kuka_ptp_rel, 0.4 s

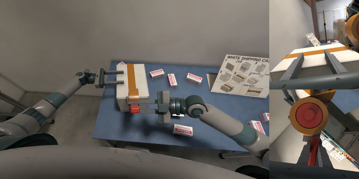R joints 23 41 -57 136 74 -37 -63, 336 54 1130, -2 96 -26, -83 -16 -53, 22. L joints 19 38 -33 78 138 -61 77, 583 157 1011, 21 -98 -2, -98 -21 0, 70. Torso joints 915. Base. Head 8 58. Camera 121 10 1625, 52 7 -85, 14 -99 0

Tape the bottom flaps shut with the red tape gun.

R: PTP_REL {A1 3.39, A2 6.71, A3 2.09, A4 0.02, A5 11.73, A6 -1.16, A7 -1.73}
R: GRIP(14.3)
L: PTP_REL {A1 0.00, A2 -0.01, A3 -0.02, A4 0.04, A5 -0.03, A6 0.05, A7 0.02}
